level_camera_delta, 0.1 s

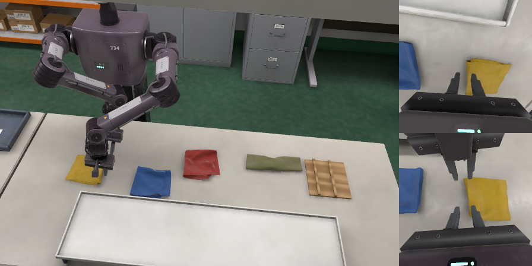R -367 1260 1069, -16 87 -47, -99 -14 8, 26. L -374 1261 975, -12 98 17, -99 -13 7, 26. Base. Camera 2130, 2 72 69, 100 -3 0

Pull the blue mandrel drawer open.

R496488500500500497503 L507488501499499497503 B500500500
